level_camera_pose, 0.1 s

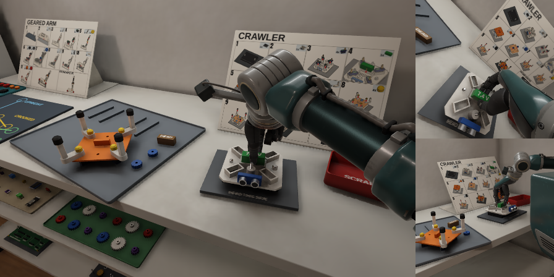R 97 310 437, 0 100 0, 25 0 97, 15, tips 15 31 124, 23 61 125, 6 62 125, -9 36 61, -21 39 54. Camera 377, -1 53 85, 100 1 0
R524578359500600500525500597015t500500500i500500500m500500500r500500500l500500500

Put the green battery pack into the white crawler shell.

R524579359500600500525500597000t501515495i500493497m500494498
